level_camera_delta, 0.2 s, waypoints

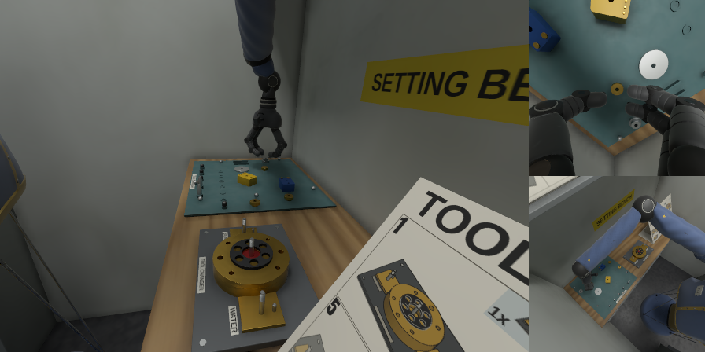R 15 260 869, -1 100 -1, -85 0 53, 28, tips 0 -26 158, 15 24 160, -15 24 160. Camera 328, 2 37 93, 100 -5 0

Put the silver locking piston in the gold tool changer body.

R502503552500495499499t500500500i500500500m500500500
